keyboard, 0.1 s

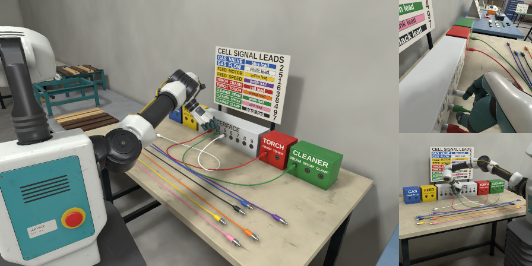R 74 506 1154, 41 87 28, 57 -1 -82, 13, tips 14 28 124, 15 68 125, 7 43 67, -10 40 59, -22 39 55. Base. Camera 587, 0 42 91, 100 -1 0

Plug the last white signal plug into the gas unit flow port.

> a12 r8 s5 q4 middle 0 -1 3 ring 0 1 4
